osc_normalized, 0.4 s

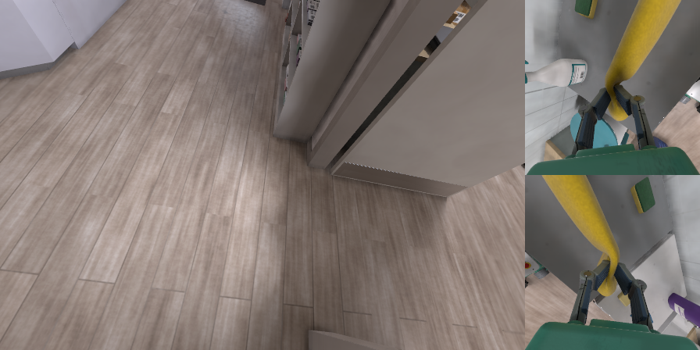R 465 -98 530, 47 -1 -88, 70 -61 37, 8. L 465 109 528, 47 0 -88, -69 -62 -36, 8. Base. Camera -3002 -1611 853, 6 53 -85, 96 19 19

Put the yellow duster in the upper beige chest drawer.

[0.000, -0.008, 0.000, 0.000, 0.000, 0.000, 0.93, -0.001, -0.008, 0.000, 0.000, 0.000, 0.000, 0.93, -0.081, -0.241, -0.176]
